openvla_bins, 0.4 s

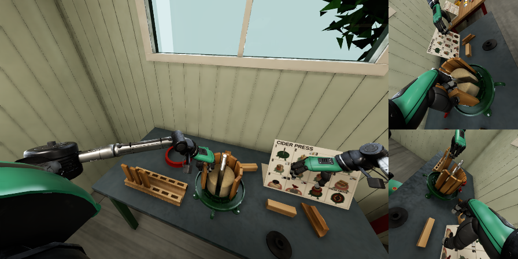R 466 215 554, 0 81 59, -86 -30 41, 65, tips 15 6 124, 21 87 126, 4 87 126, -13 87 122, -27 89 109. L 49 183 603, 0 73 68, -99 11 -12, 9, tips 15 -34 124, 24 -58 125, 5 -57 126, -10 -42 56, -22 -41 51. Base. Camera 770, 0 -81 -58

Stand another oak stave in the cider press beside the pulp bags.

128 128 128 128 128 128 172 128 128 128 128 128 128 128 128 128 128 128 128 128 128 128 133 129 131 128 128 128 0 127 129 129 128 129 127 128 128 128 127 127 127 128 128 128 128 128 128
